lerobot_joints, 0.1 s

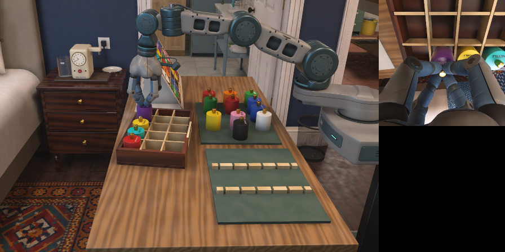R joints 19 -20 60 34 11 81 -48, 771 -67 119, 8 -3 -100, 79 61 5, 8, tips 0 -13 156, 15 0 153, 0 14 156, -13 0 156. Torso joints 596. Base. Camera 684 1111 585, -5 -90 -43, -100 4 2
{"j1.pos": 18.9, "j2.pos": -20.0, "j3.pos": 60.3, "j4.pos": 34.2, "j5.pos": 11.5, "j6.pos": 80.6, "j7.pos": -47.6, "grip.pos": 5, "thumb_x.pos": 0.0, "thumb_y.pos": -13.3, "thumb_z.pos": 155.6, "index_x.pos": 14.7, "index_y.pos": 0.0, "index_z.pos": 152.9, "middle_x.pos": 0.0, "middle_y.pos": 13.8, "middle_z.pos": 155.7, "ring_x.pos": -12.7, "ring_y.pos": 0.0, "ring_z.pos": 155.9, "t1.pos": 595.9, "forward.pos": 0.0, "left.pos": 0.0, "turn_left.pos": 0.0}

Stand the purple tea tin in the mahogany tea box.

{"j1.pos": 19.7, "j2.pos": -20.9, "j3.pos": 60.6, "j4.pos": 34.7, "j5.pos": 10.5, "j6.pos": 79.8, "j7.pos": -46.5, "grip.pos": 0, "thumb_x.pos": 0.0, "thumb_y.pos": -4.8, "thumb_z.pos": 151.0, "index_x.pos": 6.8, "index_y.pos": 0.0, "index_z.pos": 148.9, "middle_x.pos": -3.0, "middle_y.pos": 0.8, "middle_z.pos": 148.7, "ring_x.pos": -0.7, "ring_y.pos": 0.0, "ring_z.pos": 149.6, "t1.pos": 595.9, "forward.pos": 0.0, "left.pos": 0.0, "turn_left.pos": 0.0}
